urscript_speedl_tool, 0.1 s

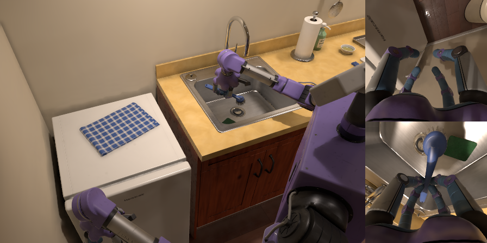R 224 1003 1258, 7 94 34, -95 16 -26, 15, tips 0 -17 177, 19 6 178, 3 18 177, -14 -7 176. L -278 1069 513, 0 99 16, 73 11 -68, 56, tips 0 38 179, 37 0 179, 0 -37 179, -37 0 179. Camera 1935, 0 70 72, 100 0 0

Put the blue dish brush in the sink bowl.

speedl(in_tool([0.051, -0.028, 0.218, 0.08, 0.29, 0.22]), a=5) # right
rq_move(255) # right
set_thumb([0.000, 0.000, 0.000]) # right
set_index([0.000, 0.000, 0.000]) # right
set_middle([0.000, 0.000, 0.000]) # right
set_ring([0.000, 0.000, 0.000]) # right
speedl(in_tool([0.000, 0.000, 0.000, 0.00, 0.00, 0.00]), a=5) # left
rq_move(182) # left
set_thumb([0.000, 0.000, 0.000]) # left
set_index([0.000, 0.000, 0.000]) # left
set_middle([0.000, 0.000, 0.000]) # left
set_ring([0.000, 0.000, 0.000]) # left
